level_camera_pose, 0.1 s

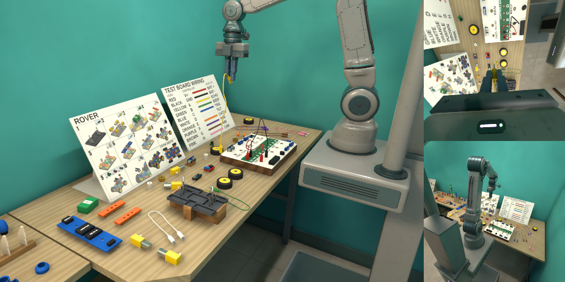R 73 242 1210, -2 100 -6, 86 -1 -52, 11. Base. Camera 609, 1 38 93, 100 -2 0
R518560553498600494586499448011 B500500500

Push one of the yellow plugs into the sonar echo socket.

R515563547498600494585499448000
